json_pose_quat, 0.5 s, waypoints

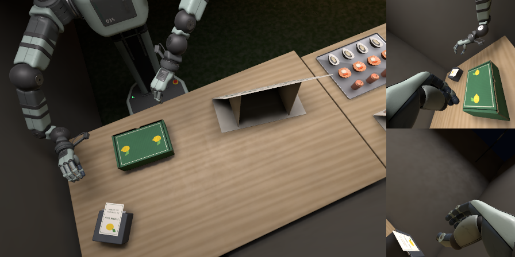R 660 -340 962, 86 19 -47, 46 9 88, 28, tips 13 19 105, 18 59 105, 3 60 106, -10 60 102. L 501 40 1041, 16 -21 -97, -59 76 -26, 0, tips 13 -56 92, 17 -29 95, 4 -36 95, -11 -57 102. Base. Camera 938 60 1732, -36 7 -93, 35 93 -6
{"right": {"position": [0.660, -0.340, 0.962], "rotation": [0.321, 0.539, 0.666, 0.404], "gripper": 0.028, "thumb": [0.013, 0.019, 0.105], "index": [0.018, 0.059, 0.105], "middle": [0.003, 0.060, 0.106], "ring": [-0.010, 0.060, 0.102]}, "left": {"position": [0.501, 0.040, 1.041], "rotation": [0.043, -0.320, 0.938, -0.124], "gripper": 0.000, "thumb": [0.013, -0.056, 0.092], "index": [0.017, -0.029, 0.095], "middle": [0.004, -0.036, 0.095], "ring": [-0.011, -0.057, 0.102]}, "base": [0.000, 0.000, 0.000]}

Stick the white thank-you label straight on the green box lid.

{"right": {"position": [0.666, -0.338, 0.958], "rotation": [0.320, 0.540, 0.666, 0.403], "gripper": 0.029, "thumb": [0.013, 0.019, 0.104], "index": [0.017, 0.060, 0.105]}, "left": {"position": [0.507, 0.042, 1.037], "rotation": [0.041, -0.322, 0.938, -0.124], "gripper": 0.020, "thumb": [0.013, -0.023, 0.104], "index": [0.017, -0.056, 0.105], "middle": [0.002, -0.055, 0.104]}, "base": [0.070, 0.016, 0.000]}
